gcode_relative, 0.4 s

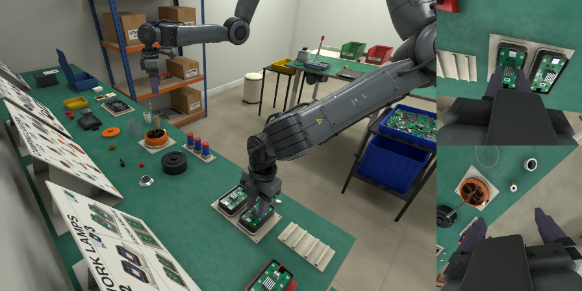R 530 -182 210, 0 0 -100, 0 -100 0, 94. L 255 411 61, 0 0 -100, 56 -83 0, 27. Base. Camera 440 815 575, -15 -81 -57, -98 18 0

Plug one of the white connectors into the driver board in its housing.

T2 G91 G1 X-44.2 Y-29.1 Z7.2 A-3.6 B5.4 C-28.5 S26.3
